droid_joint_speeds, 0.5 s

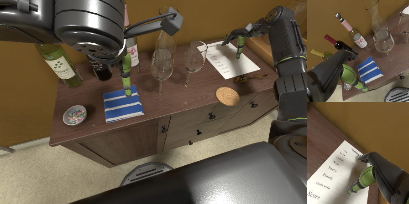R joints 54 55 -19 51 64 -71 -27, 568 -580 48, 1 -1 -100, 100 6 1, 96, tips 15 -13 123, 21 104 125, 4 107 125, -13 107 121, -28 103 103. L joints 119 16 -88 122 83 -94 105, 361 -17 210, 0 0 -100, -100 0 0, 96, tips 15 12 123, 21 -106 124, 4 -106 125, -13 -107 122, -28 -104 102. Torso joints 317. Camera 90 -22 473, 53 -15 -83, -28 -96 0

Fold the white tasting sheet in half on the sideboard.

[-0.14, -0.02, 0.04, -0.01, 0.04, 0.13, -0.06, 0.00, 0.000, 0.000, 0.000, 0.000, 0.000, 0.000, 0.000, 0.000, 0.000, 0.000, 0.000, 0.000, 0.000, 0.000, 0.000, 0.00, 0.00, 0.00, 0.00, 0.00, 0.00, 0.00, 0.00, 0.000, 0.000, 0.000, 0.000, 0.000, 0.000, 0.000, 0.000, 0.000, 0.000, 0.000, 0.000, 0.000, 0.000, 0.000, 0.000]
